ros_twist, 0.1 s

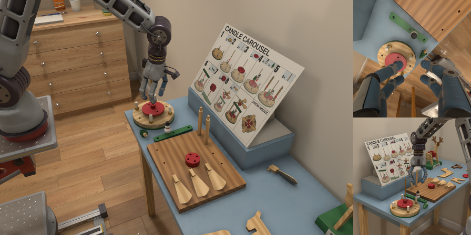R 767 -146 175, -10 13 -99, -77 -63 0, 36, tips 18 -26 147, 18 26 146, -18 25 147, -18 -26 146. Base. Camera 508 -951 727, 32 72 -62, 91 -41 0

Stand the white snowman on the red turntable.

twist: {linear: {x: 0.080, y: -0.140, z: -0.184}, angular: {x: -0.24, y: -0.19, z: -0.38}}
gripper: {position: 0.036}
thumb: {thumb_x: 0.000, thumb_y: 0.000, thumb_z: 0.000}
index: {index_x: 0.000, index_y: 0.000, index_z: 0.000}
middle: {middle_x: 0.000, middle_y: 0.000, middle_z: 0.000}
ring: {ring_x: 0.000, ring_y: 0.000, ring_z: 0.000}
cmd_vel: {linear: {x: 0.000, y: 0.000}, angular: {z: 0.00}}
